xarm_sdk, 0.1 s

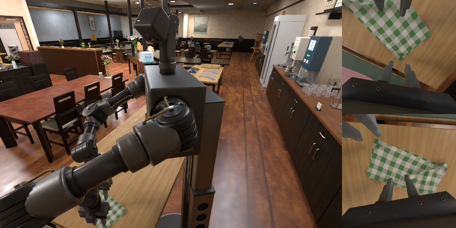R 391 11 76, 3 6 -100, 97 -25 1, 31. L 382 137 72, -2 -6 -100, -97 25 0, 32. Base. Camera 161 645 841, -17 -88 -45, -98 19 0
right.set_servo_cartesian([391.0, 10.8, 76.1, 179.5, -3.9, 75.8])
right.set_gripper_position(237)
left.set_servo_cartesian([381.7, 137.2, 71.9, 179.8, -3.8, -104.6])
left.set_gripper_position(245)
base.move(0.0, 0.0, 0.0)

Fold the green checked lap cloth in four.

right.set_servo_cartesian([363.3, 23.5, 74.4, 179.3, -4.4, 66.8])
left.set_servo_cartesian([379.9, 137.1, 71.0, 179.6, -4.2, -113.1])
